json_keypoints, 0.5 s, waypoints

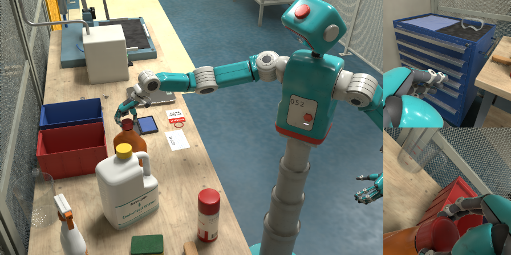R 389 -490 232, 14 6 -99, 66 -75 5, 32, tips 10 9 82, 16 49 83, 5 52 83, -7 28 37, -14 28 34. L 266 236 205, 14 -81 -57, -98 -17 0, 63, tips 10 8 81, 14 -70 82, 3 -70 83, -8 -70 80, -19 -69 68. Camera 1174 227 988, -69 -41 -60, -51 86 0
{"right": {"points": [372.5, -497.4, 350.9, 372.0, -470.6, 231.1, 406.4, -509.3, 233.5], "thumb": [10.2, 9.0, 82.1], "index": [16.1, 49.2, 82.8], "middle": [4.9, 52.4, 82.6], "ring": [-6.6, 27.9, 37.1], "little": [-14.3, 27.8, 33.9]}, "left": {"points": [249.0, 333.1, 273.9, 224.7, 228.9, 205.5, 306.8, 243.3, 205.2], "thumb": [9.9, 7.7, 81.3], "index": [13.9, -69.5, 82.1], "middle": [2.6, -69.9, 82.7], "ring": [-8.3, -70.2, 80.2], "little": [-18.6, -68.7, 67.6]}}

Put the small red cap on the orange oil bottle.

{"right": {"points": [372.5, -496.3, 343.5, 376.9, -475.3, 224.0, 401.5, -503.0, 225.8], "thumb": [11.1, 25.1, 79.0], "index": [14.8, 43.5, 81.7], "middle": [4.4, 43.5, 80.5], "ring": [-6.7, 27.7, 37.2], "little": [-14.0, 27.9, 34.0]}, "left": {"points": [248.8, 333.3, 273.9, 224.6, 229.0, 205.5, 306.7, 243.4, 205.2], "thumb": [9.9, 7.6, 81.3], "index": [13.9, -69.4, 82.1], "middle": [2.6, -69.7, 82.7], "little": [-18.6, -68.6, 67.6]}}
